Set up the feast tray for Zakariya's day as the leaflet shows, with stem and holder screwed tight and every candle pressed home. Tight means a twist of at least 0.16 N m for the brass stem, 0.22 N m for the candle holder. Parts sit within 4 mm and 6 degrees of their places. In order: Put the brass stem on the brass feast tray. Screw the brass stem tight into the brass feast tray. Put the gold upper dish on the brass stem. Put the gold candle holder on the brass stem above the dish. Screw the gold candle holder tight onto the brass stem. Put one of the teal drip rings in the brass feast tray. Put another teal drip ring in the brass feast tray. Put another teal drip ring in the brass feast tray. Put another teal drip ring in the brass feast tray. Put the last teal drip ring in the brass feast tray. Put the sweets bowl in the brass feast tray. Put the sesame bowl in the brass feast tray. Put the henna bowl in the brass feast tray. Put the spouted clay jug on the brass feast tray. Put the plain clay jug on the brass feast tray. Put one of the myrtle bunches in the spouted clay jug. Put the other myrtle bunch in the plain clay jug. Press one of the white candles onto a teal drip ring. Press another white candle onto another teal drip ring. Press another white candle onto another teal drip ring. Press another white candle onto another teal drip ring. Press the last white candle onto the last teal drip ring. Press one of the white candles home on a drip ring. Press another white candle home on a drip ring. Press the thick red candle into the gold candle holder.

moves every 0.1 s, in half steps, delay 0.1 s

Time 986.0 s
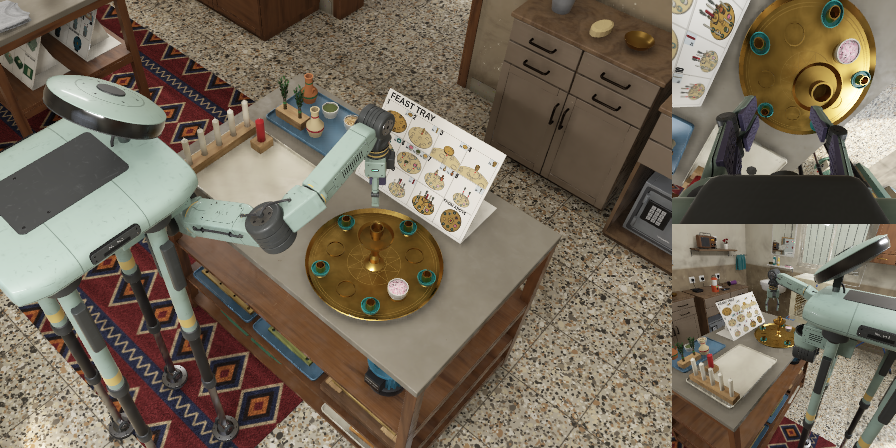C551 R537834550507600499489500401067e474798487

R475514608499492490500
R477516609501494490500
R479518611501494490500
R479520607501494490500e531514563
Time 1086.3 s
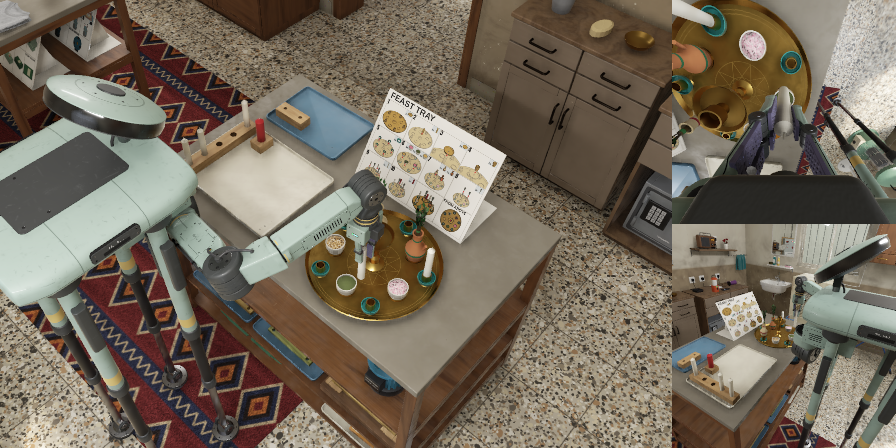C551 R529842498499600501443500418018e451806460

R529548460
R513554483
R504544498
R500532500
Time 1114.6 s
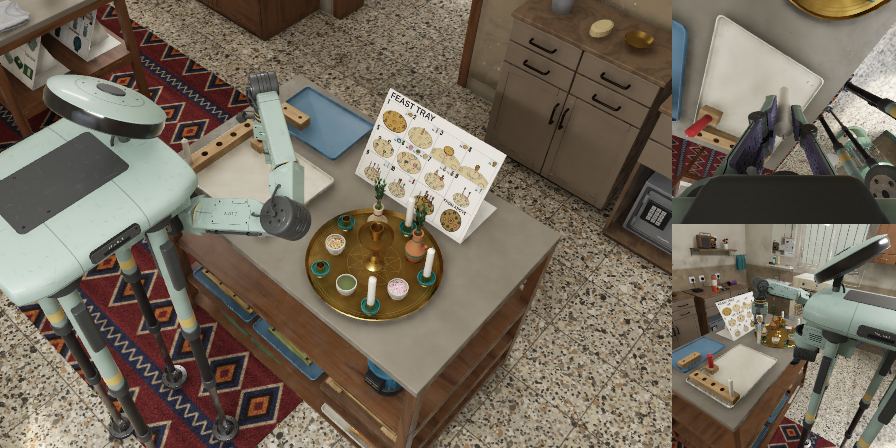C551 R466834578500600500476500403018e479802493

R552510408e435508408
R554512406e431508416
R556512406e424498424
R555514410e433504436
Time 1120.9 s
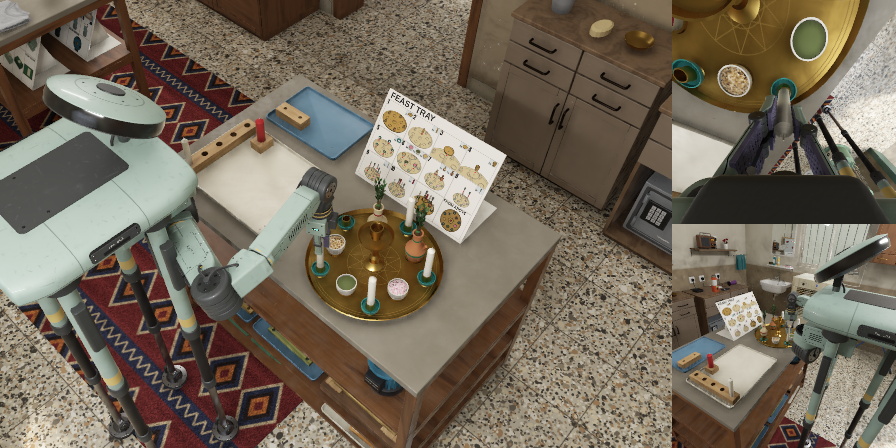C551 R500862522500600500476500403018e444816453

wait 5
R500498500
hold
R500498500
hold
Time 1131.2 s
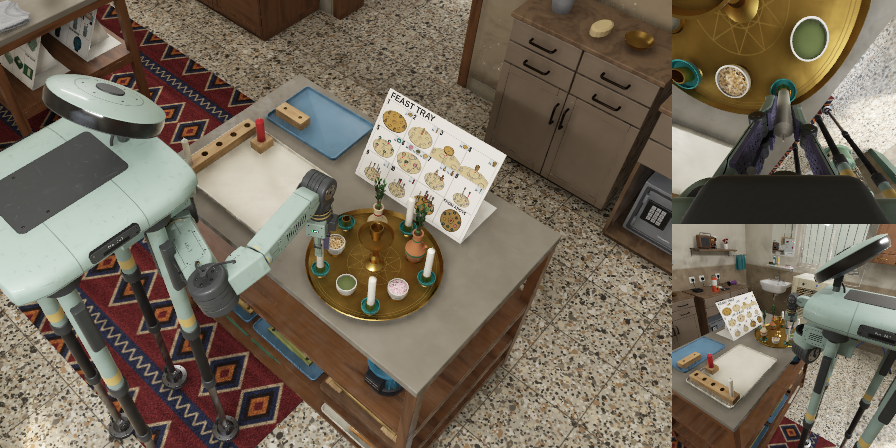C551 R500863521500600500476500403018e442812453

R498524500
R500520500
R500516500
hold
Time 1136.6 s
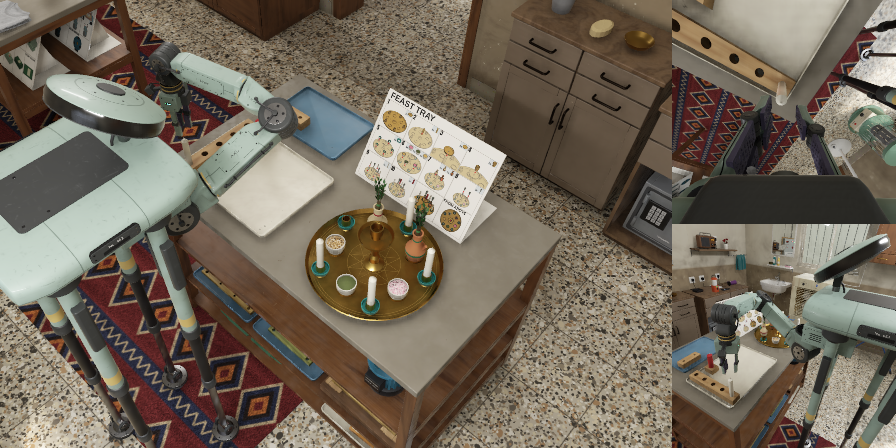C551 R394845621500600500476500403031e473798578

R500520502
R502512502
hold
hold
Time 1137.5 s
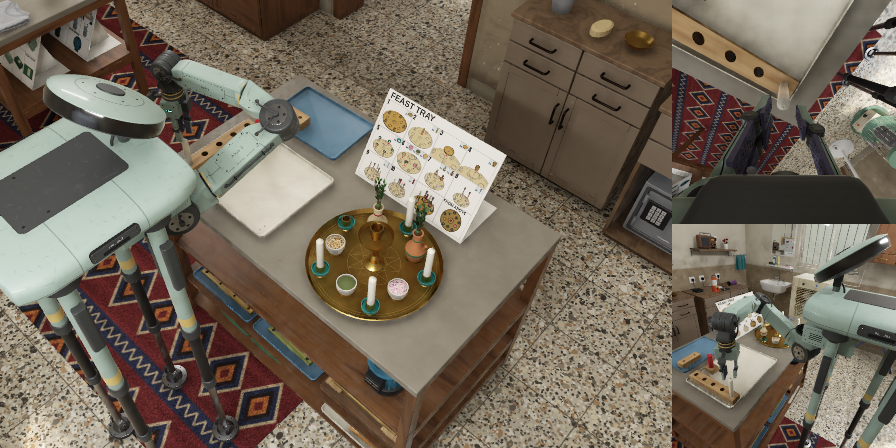C551 R394852622500600501476501403031e473801579

R500556500
R500546500500500500500
R500534498
R500522500
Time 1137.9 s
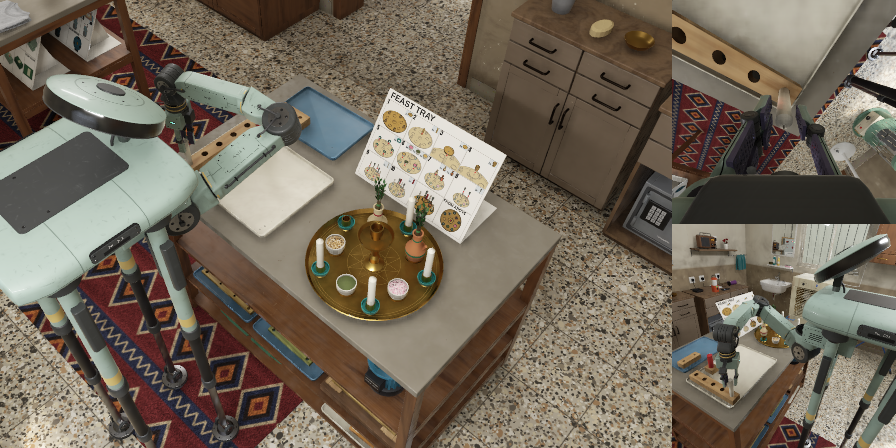C551 R394863622500600500476500403031e475806581

hold
R500502500
hold
hold
R500500500500500500479
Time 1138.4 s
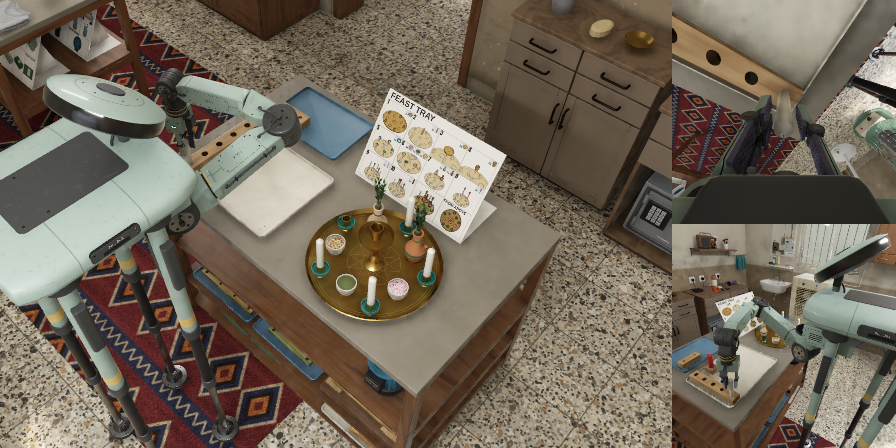C551 R394866622500600500476500403031e475807581

hold
hold
hold
hold
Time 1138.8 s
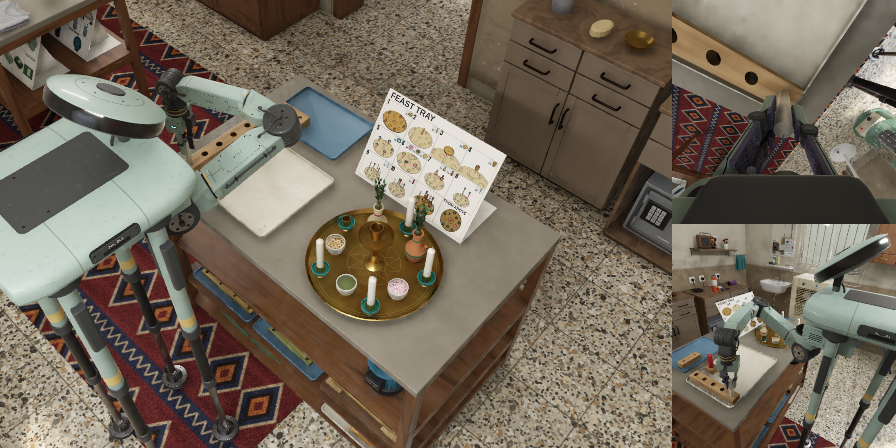C551 R394866622500600500476500403018e475807581

hold
hold
hold
R500488500
R500468500
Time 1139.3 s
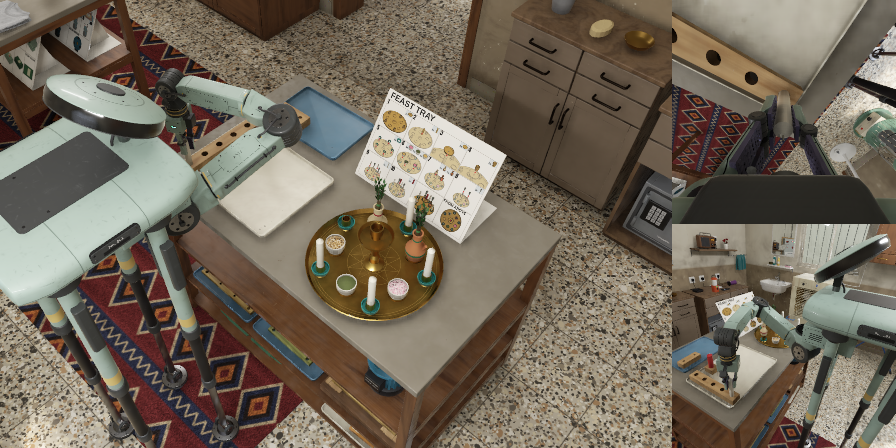C551 R394866622500600500476500403018e475807581

R500444500
R500420500
R512416495
R533426485
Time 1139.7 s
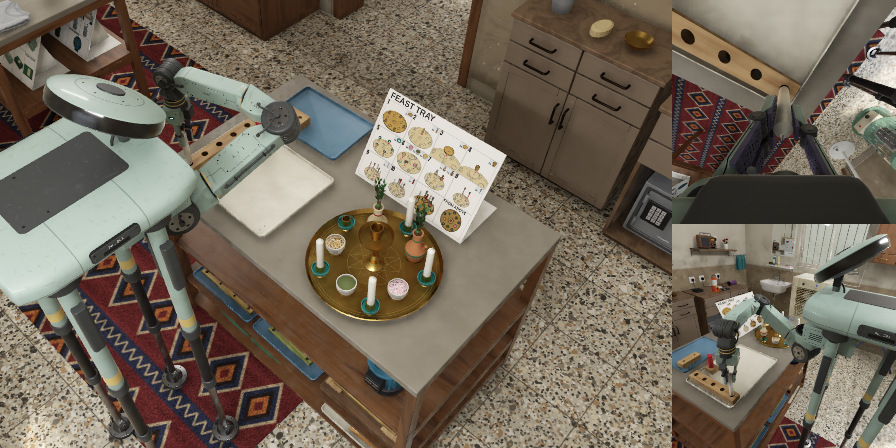C551 R394855622500600501476501403018e474802579

R558444473
R581460462
R598472454
R602482452
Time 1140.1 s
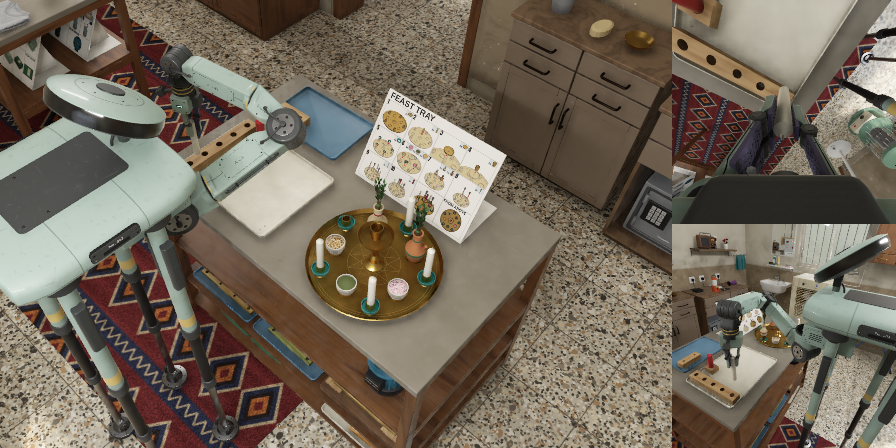C551 R406842616500600501476501403018e480800567

R602488454e537512393
R602492454e527504386
R604494450e516498377
R602494452e504492376
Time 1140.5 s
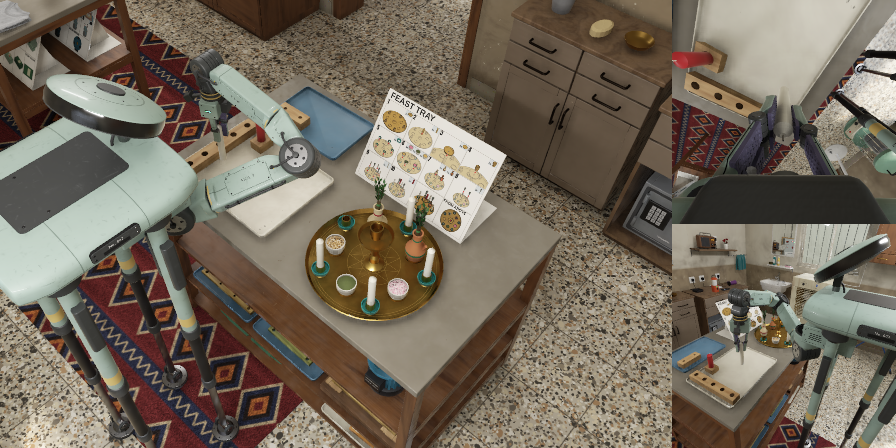C551 R428839606500600501476501403018e489804544

R604496452e494490377
R602496452e485488386
R604498452e482498398
R602498452e477496408
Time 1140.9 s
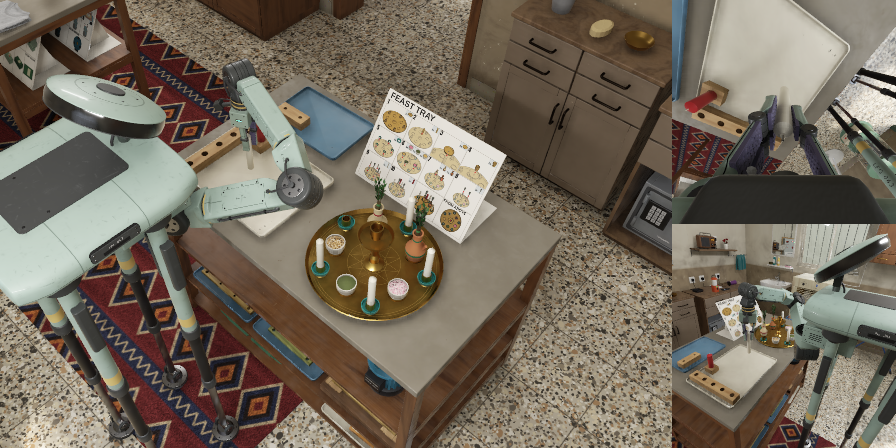C551 R450838596499600500476500403018e488803518

R602500452e476500420
R604500452e470492425
R602502454e477500442
R604504452e474496448
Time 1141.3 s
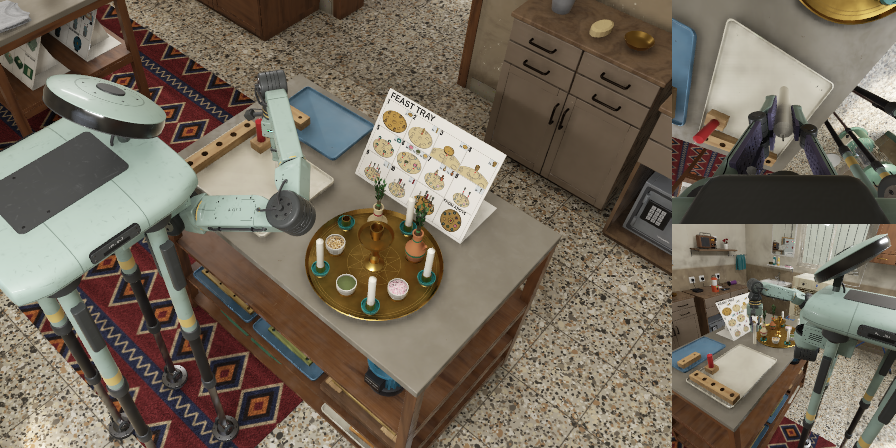C551 R472838585499600500476500403018e483803500

R602506454e475494456
R602506452e485504467
R600510454e496518478
R600518456e491506481
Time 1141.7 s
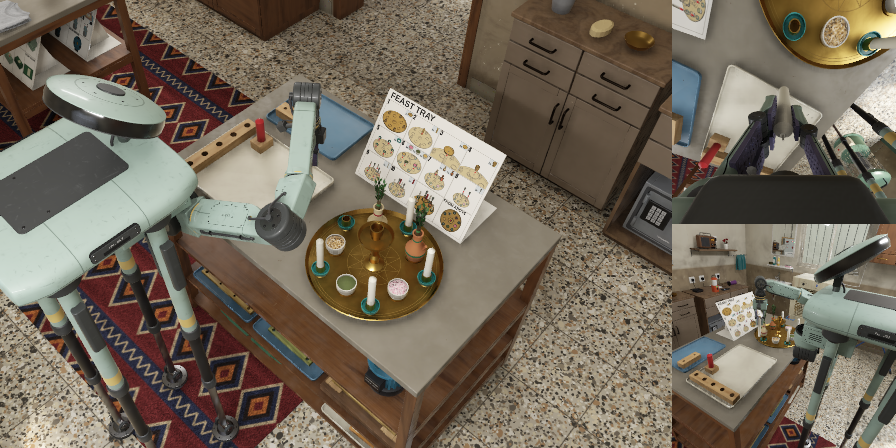C551 R494838575499600500476500403018e478804490

R596526458e489494485
R583536463e497506488
R560550473
R533560489
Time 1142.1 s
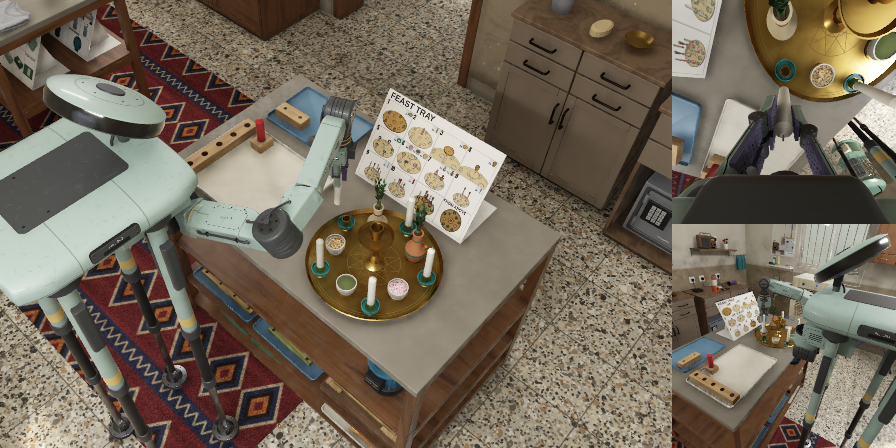C551 R514844565499600500476500403018e477805487

R512554497
R502538502
R498522502
hold
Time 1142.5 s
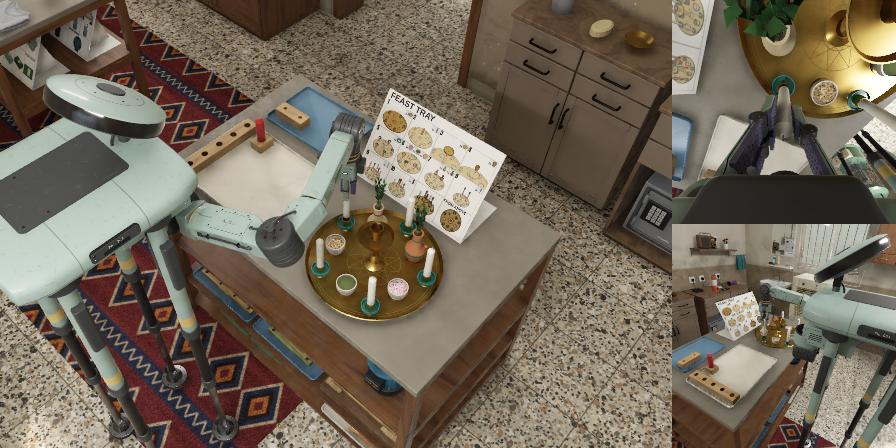C551 R519854563500600500476500403018e478811485

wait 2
R500500500
hold
R502502500
R502506502
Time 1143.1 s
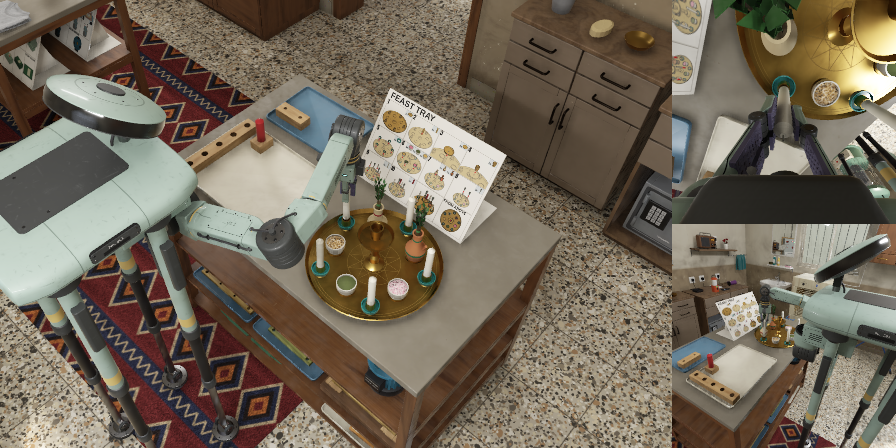C551 R519856564500600500476500403018e478811485

R500508502
R498510500
R500512500
R500512500
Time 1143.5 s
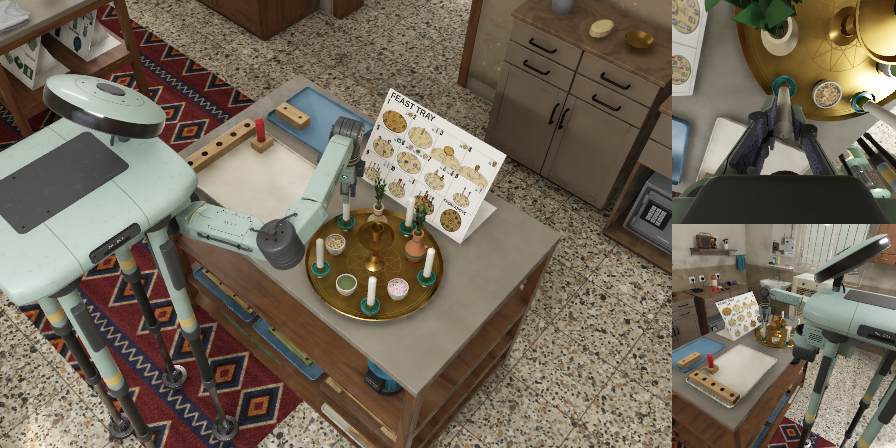C551 R519858564500600500476500403018e478812485

R500512500
R500512500
R500512500
R500510500
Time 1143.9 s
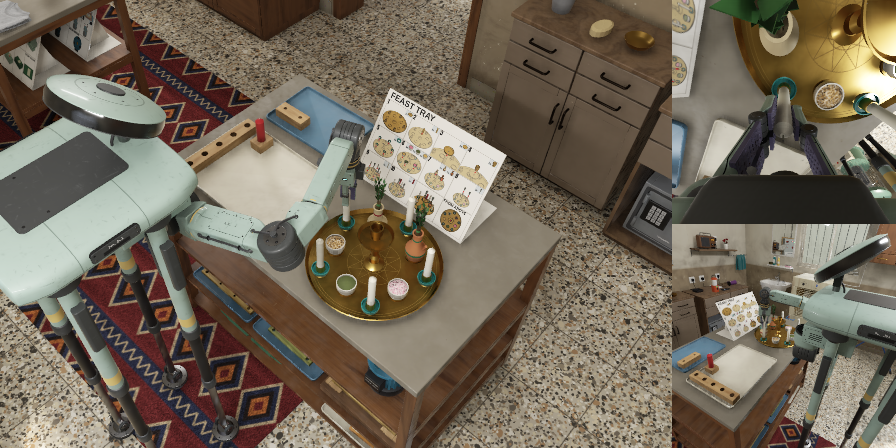C551 R519860564500600500476500403018e478813484

R500510500
R500510500
R500512500
R500512500
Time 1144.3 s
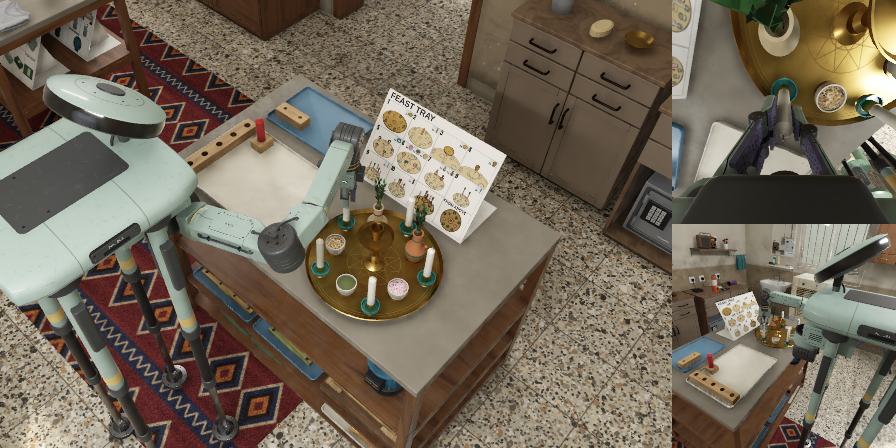C551 R519863564500600500476500403018e479815484

R500512500
R500516500
R500500500
R500498500
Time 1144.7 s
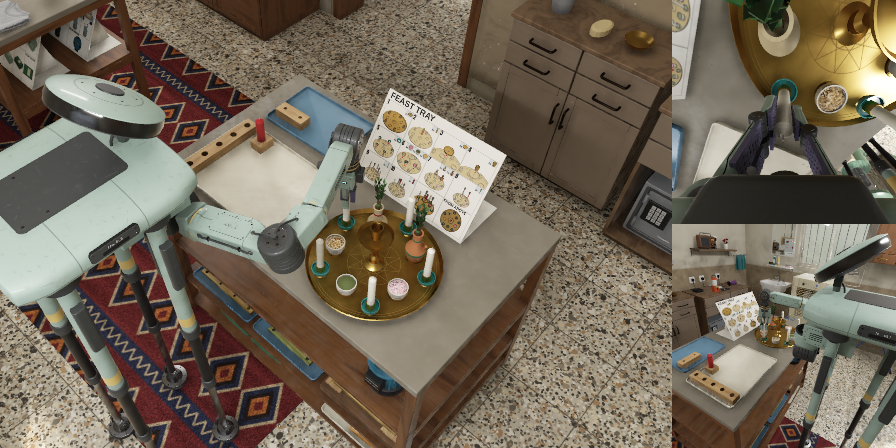C551 R519863564500600500476500403018e479815484

hold
hold
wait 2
R500494500
hold
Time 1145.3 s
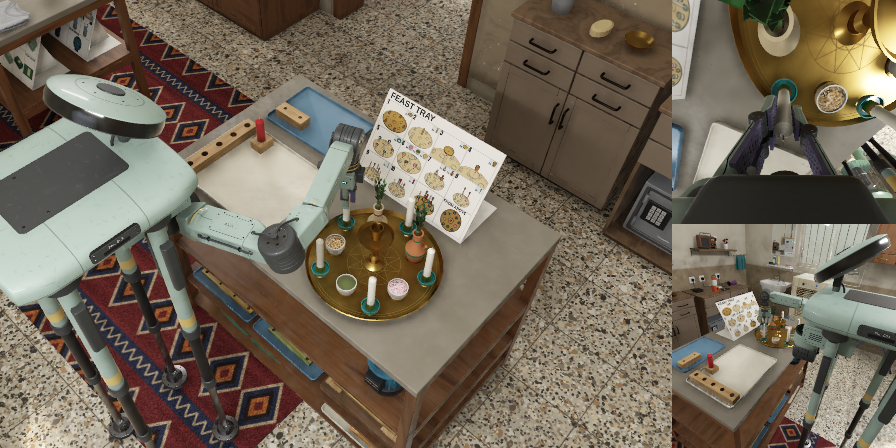C551 R519863564500600500476500403018e479815484

R500492500
hold
hold
hold
R500486500
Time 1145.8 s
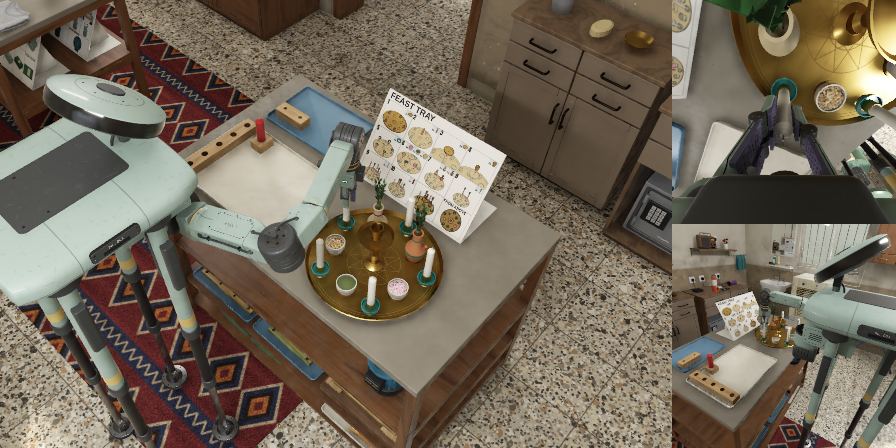C551 R519862564500600500476500403018e479815484

R500470500
R500462502
R500466500
R500480500
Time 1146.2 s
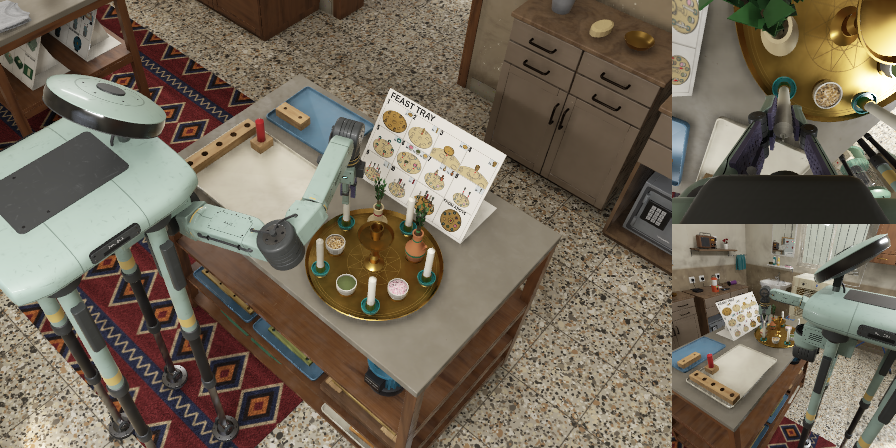C551 R519857564500600500476500403018e478812485

hold
hold
hold
R500504500
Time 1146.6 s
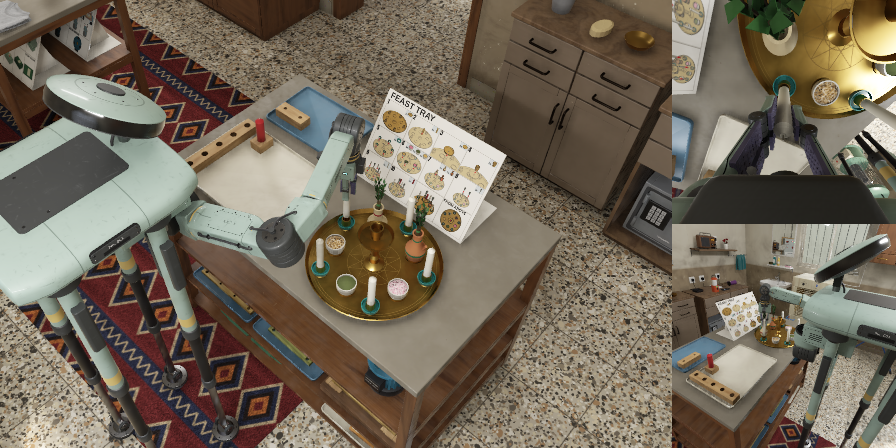C551 R519854564500600500476500403018e478811485

R500508500
R500510498
R500512498
R500512500
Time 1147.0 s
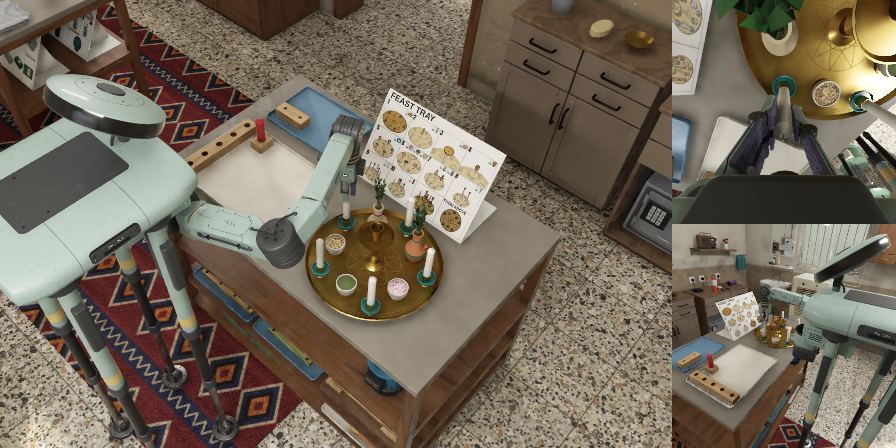C551 R519856564500600500476500403018e478812485

R500512500
R500510500
R500510500
R500512500
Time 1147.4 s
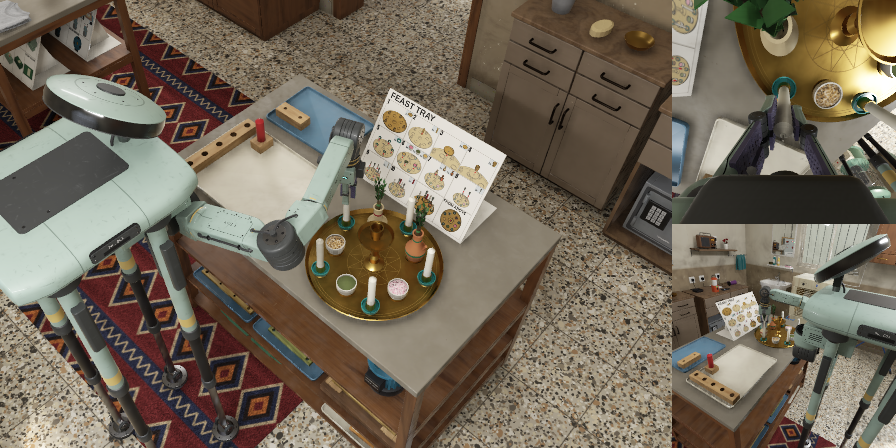C551 R519859564500600500476500403018e478813485

R500512500
R500512500
R500512500
R500510500
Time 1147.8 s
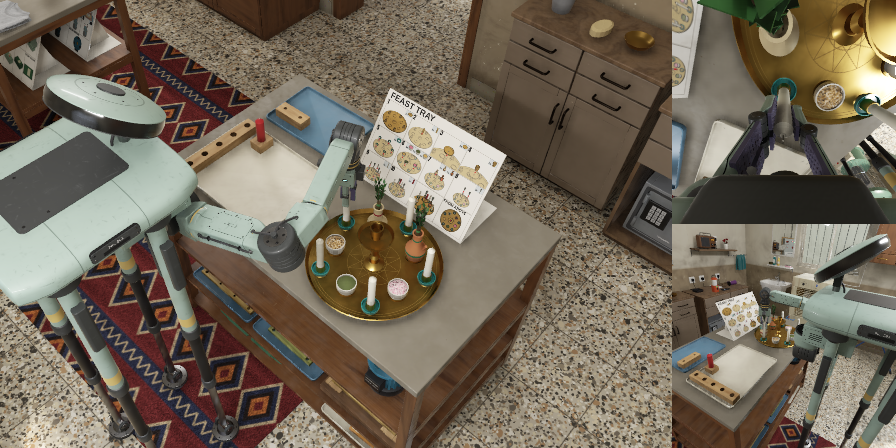C551 R519861564500600500476500403018e478814484

R500510500
R500510500
R500512500
R500512500
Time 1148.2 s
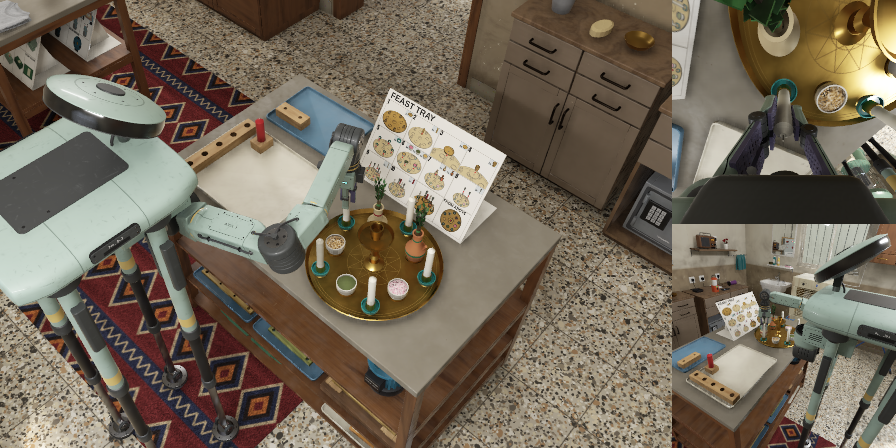C551 R519863564500600500476500403018e479815484

R500500500
R500498500
hold
hold
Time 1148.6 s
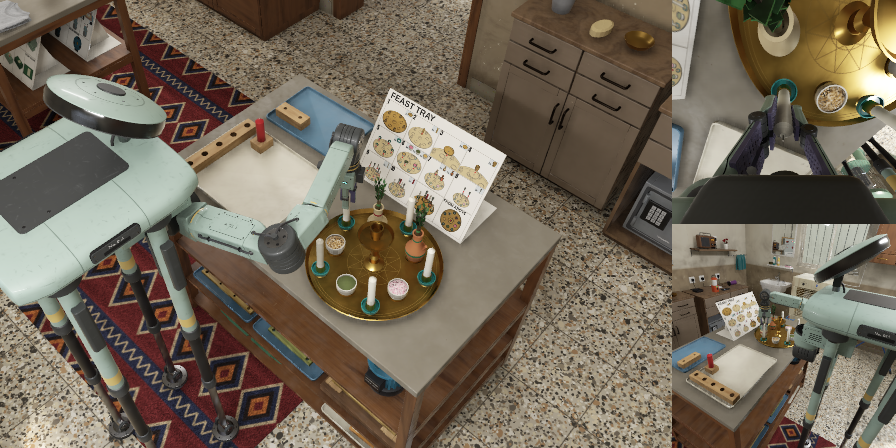C551 R519863564500600500476500403018e479815484

hold
hold
R500494500
R500492500
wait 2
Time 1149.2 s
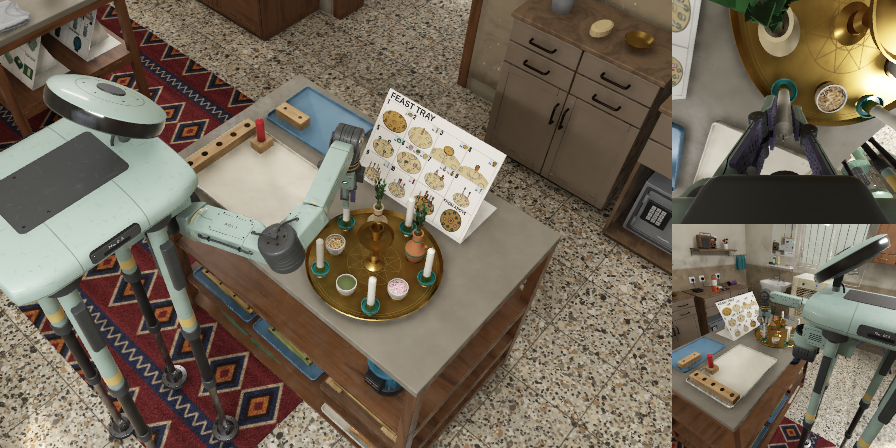C551 R519862564500600500476500403018e479815484

hold
R500486500
R500470500
R500464500
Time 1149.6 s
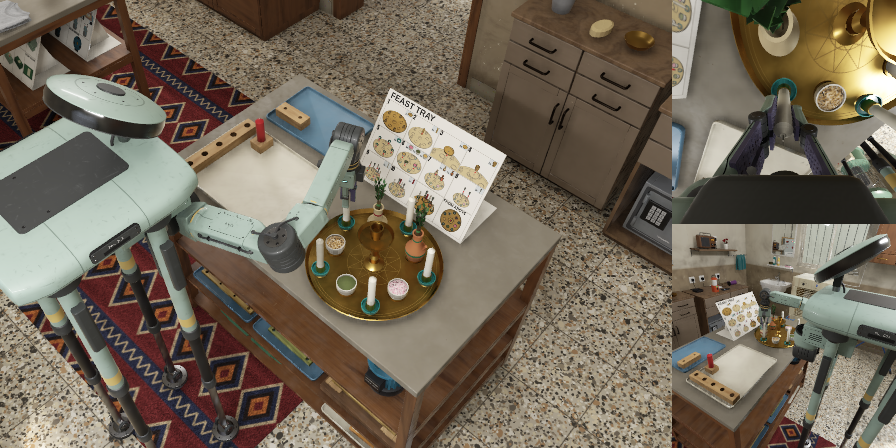C551 R519861564500600500476500403018e478814484

R500468500
R500480500
R500492500
hold
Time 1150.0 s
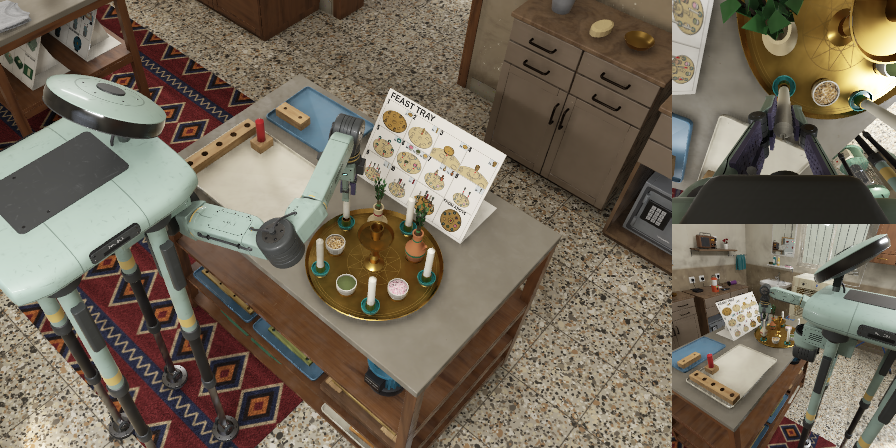C551 R519855564500600500476500403018e478811485

hold
hold
R500506500
R500510500
R500512500
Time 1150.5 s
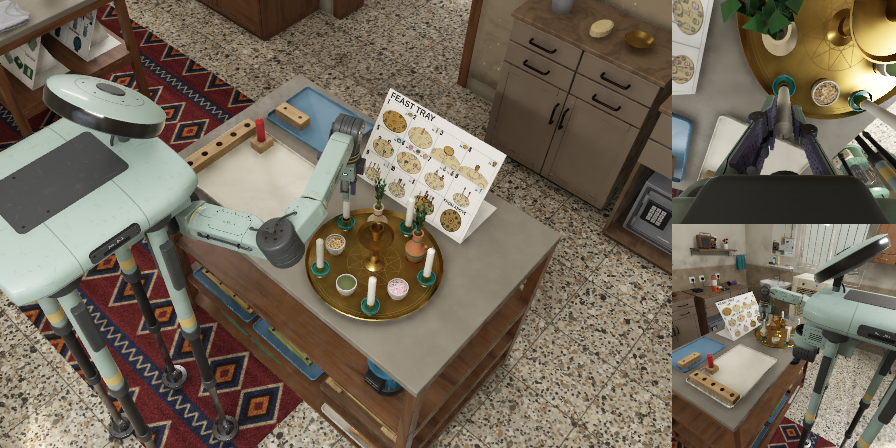C551 R519855564500600500476500403018e478811485

R500510500
R500510500
R500512500
R500512500
